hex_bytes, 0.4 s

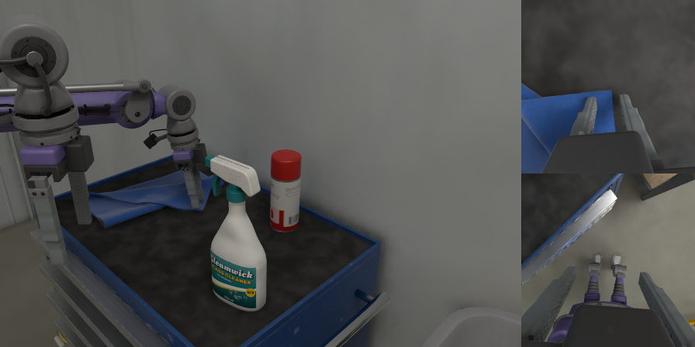R -246 346 505, 0 100 0, 0 0 -100, 80. L -147 548 946, 14 99 -1, -12 0 -99, 29. Camera 581, 0 45 89, 100 0 0

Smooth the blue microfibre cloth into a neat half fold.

8008008008008008000007E08028E2800800800A2A
